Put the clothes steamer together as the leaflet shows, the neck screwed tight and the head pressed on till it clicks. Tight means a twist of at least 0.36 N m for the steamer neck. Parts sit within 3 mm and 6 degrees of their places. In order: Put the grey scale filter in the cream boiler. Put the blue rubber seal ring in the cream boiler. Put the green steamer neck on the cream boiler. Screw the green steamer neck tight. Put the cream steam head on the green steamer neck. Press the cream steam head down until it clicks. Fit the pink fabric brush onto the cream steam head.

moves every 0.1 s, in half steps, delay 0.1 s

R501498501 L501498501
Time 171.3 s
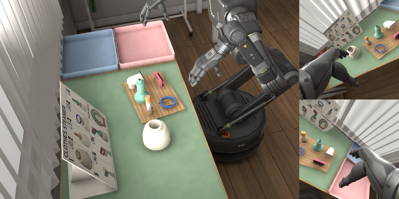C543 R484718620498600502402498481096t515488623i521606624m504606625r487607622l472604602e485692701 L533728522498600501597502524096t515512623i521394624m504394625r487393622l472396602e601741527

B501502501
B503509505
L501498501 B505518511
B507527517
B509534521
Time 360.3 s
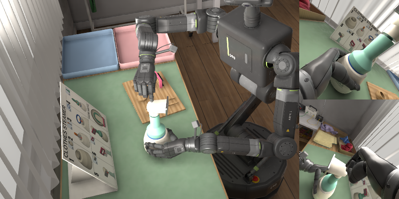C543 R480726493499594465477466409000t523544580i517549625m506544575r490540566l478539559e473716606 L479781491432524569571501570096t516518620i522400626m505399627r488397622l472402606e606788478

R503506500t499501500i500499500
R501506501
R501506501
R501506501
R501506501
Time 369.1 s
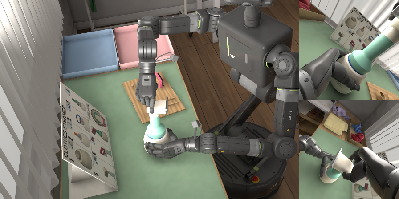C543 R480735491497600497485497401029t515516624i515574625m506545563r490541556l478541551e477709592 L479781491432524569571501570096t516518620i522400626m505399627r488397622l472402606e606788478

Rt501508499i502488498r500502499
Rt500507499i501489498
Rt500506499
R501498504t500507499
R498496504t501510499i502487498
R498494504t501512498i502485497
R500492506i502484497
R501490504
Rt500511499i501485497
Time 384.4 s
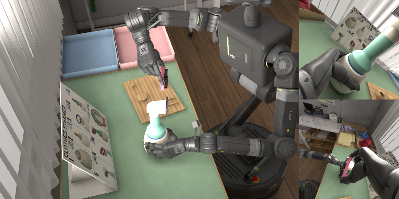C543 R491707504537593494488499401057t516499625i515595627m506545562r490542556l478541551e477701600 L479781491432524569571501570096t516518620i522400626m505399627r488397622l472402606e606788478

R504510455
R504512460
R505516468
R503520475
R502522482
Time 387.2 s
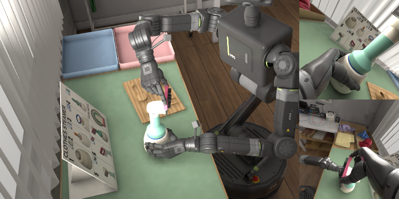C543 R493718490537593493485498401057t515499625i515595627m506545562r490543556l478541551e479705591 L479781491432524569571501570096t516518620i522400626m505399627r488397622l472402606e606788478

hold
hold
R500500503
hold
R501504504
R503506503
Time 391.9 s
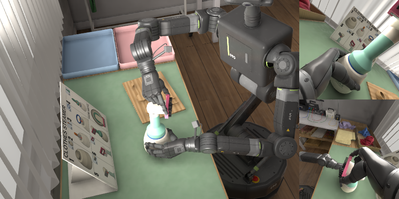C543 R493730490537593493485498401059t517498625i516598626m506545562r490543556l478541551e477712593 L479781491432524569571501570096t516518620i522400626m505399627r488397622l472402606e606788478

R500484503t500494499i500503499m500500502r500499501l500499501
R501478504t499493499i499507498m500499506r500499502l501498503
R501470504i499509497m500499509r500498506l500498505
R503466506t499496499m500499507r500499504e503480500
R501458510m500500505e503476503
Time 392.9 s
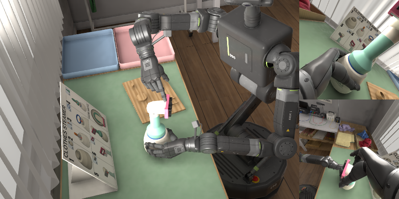C543 R494715495536593492485498401070t515488623i515602625m506543574r490541563l479539557e477704595 L479781491432524569571501570096t516518620i522400626m505399627r488397622l472402606e606788478

R497480566500496500500r500500502
R498484571500494500500r500500502l500500501
R497490572500494500500
R498494571501494499500e493506556
R498498571501492499500e496506562
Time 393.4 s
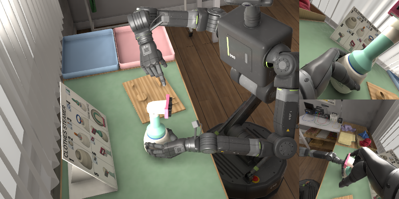C543 R493710511536593493489497401070t515488623i515602625m506543574r490541566l478539560e475705608 L479781491432524569571501570096t516518620i522400626m505399627r488397622l472402606e606788478

R498500574500492500500e496512556
R498502571500492500500e499516559
R500504569500492500500
R500504566500492500500
R498506565501492499500
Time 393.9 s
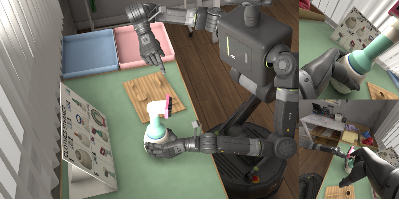C543 R492711529537593495495497400070t515488623i515602625m506543574r490541566l478539560e474707624 L479781491432525569571501570096t516518620i522400626m505399627r488397622l472402606e606788478

R499506559501492499500
R497506555
R499504551500494500500
R500504550500492500500
R500504544501492501500
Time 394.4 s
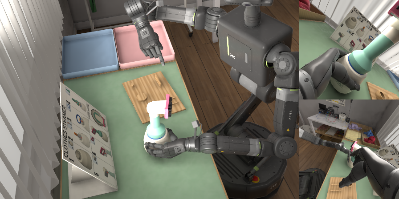C543 R491712543537593497500497400070t515488623i515602625m506543574r490541566l478539560e475711636 L479781491432525569571501570096t516518620i522400626m505399627r488397622l472402606e606788478

R500504538500494500500
R502504531501496499500
R502502523501496499500
R501498513
hold
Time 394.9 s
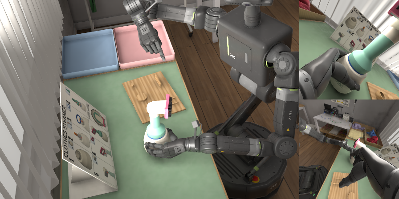C543 R491714554538593500506497400070t515488623i515602625m506543574r490541566l478539560e477714642 L479781491432525569571501570096t516518620i522400626m505399627r488397622l472402606e606788478

hold
R503498500
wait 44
L501504504t498491502i499509502m499506500r500504501
Lt500498501i500502501m500501500r500501500
Lt500501500i500499500m500499500r500499500l500499500
Lt500501499i500499500m500499500r500498500l500499499
Lt499501499i499498500m500498500r500498500l500498499
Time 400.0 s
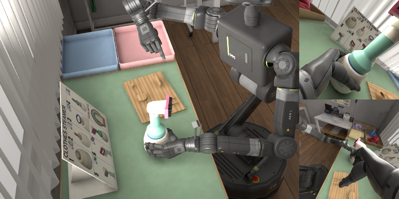C543 R491714554538593500506498400070t515488623i515602625m506543574r490541566l478539560e477714642 L479781491432525569571501570096t517520620i523399626m505398626r488396622l472402606e606788478

Lt499502498i499498499m500498499r500498500l500497498
Lt498504497i499489494m499490495r500491495l499490494
Lt497509493i499482489m499483489r500486492l500484490
Lt494513487i499482489m499483489r499481487l499480485
Lt496513487i500484489m500487490l498481484
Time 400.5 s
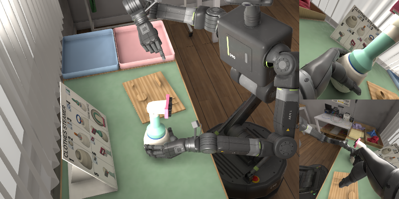C543 R491714554538593500506498400070t515488623i515602625m506543574r490541566l478539560e477714642 L479782491432525569571500570096t517527615i521388620m504387621r488387618l472396602e606788478

Lt500506493i500489491m500489491
Lt502501500i500493494r500494495
Lt502500501l499496495
Lt501499501l499497496
hold
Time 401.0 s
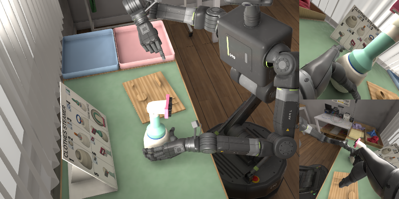C543 R491714554538593500506498400070t515488623i515602625m506543574r490541566l478539560e477714642 L479782492432525569571500570096t515537606i521371607m504370608r488370606l470378587e606788478

hold
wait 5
L506496494
L512492489
L516490485
L520490484
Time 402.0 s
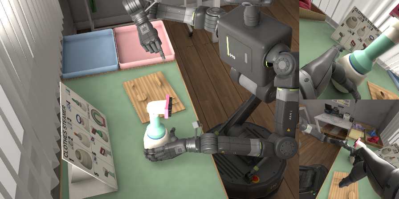C543 R491714554538593500506498400070t515488623i515602625m506543574r490541566l478539560e477714642 L480781490432525569571500570096t515536606i521371607m504370608r488370605l470377586e607788477

L523490478
L528488474
L528486474
L528484471
L529484470
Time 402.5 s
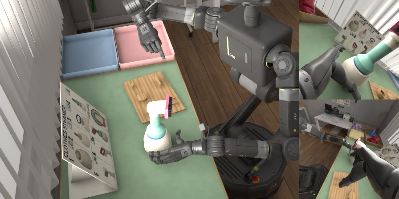C543 R491714554538593500506498400070t515488623i515602625m506543574r490541566l478539560e477714642 L486779484432525569571500570096t515536606i521371607m504370608r488370605l470377586e612785473

L529484470
L529482472
L529478472
L529478472
L528478474e526476475
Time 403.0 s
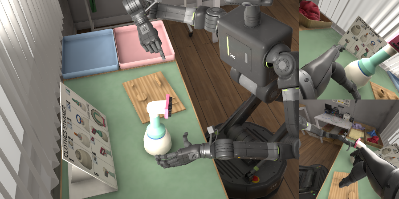C543 R491714554538593500506498400070t515488623i515602625m506543574r490541566l478539560e477714642 L492775477432525569571500570096t515536606i521371607m504370608r488370605l470377586e619780467

Re501492501 L525480477
L523480478
L520480481
L517482483
L514484486
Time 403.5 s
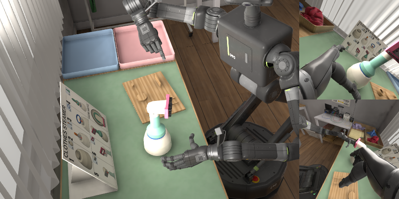C543 R492714554538593500506498400070t515488623i515602625m506543574r490541566l478539560e477713643 L499770471432525569571500570096t515536606i521371607m504370608r488370605l470377586e625775463

L513488490
hold
L503496500
hold
hold
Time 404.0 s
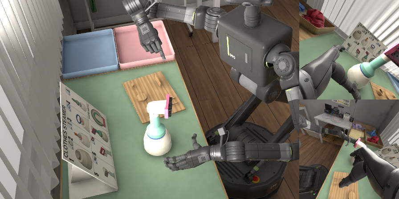C543 R491714554538593500506498400070t515488623i515602625m506543574r490541566l478539560e477713643 L501768469432525569571500570096t515536606i521371607m504370608r488370605l470377586e627773462

hold
hold
hold
hold
hold
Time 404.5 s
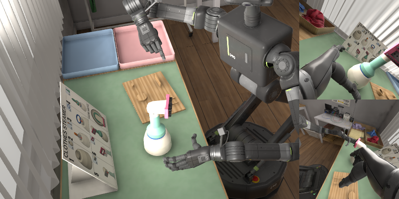C543 R491714554538593500506498400070t515488623i515602625m506543574r490541566l478539560e477713643 L501768469432525569571500570096t515536606i521371607m504370608r488370605l470377586e627773462

hold
hold
hold
hold
hold
hold
hold
L501498501
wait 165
done
